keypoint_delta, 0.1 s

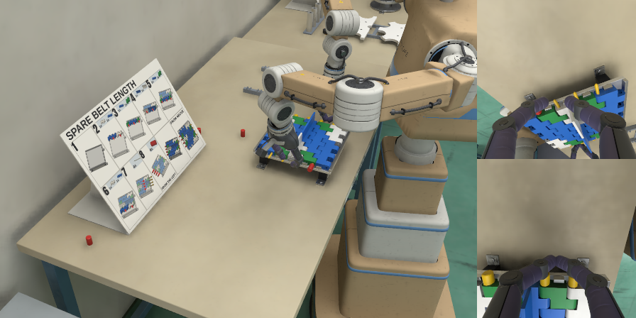R 277 906 1378, 0 100 -2, 91 0 -41, 0, tips 0 -7 146, 0 4 147. L 131 873 1125, 19 93 32, -71 -10 69, 21, tips 0 19 146, 0 -18 147. Base. Camera 1830, 0 61 79, 100 0 0

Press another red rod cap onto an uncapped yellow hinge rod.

R493501503499499499499499499t500506497i500490495 L494490516485509483484510470t500500500i500500500 B500500500
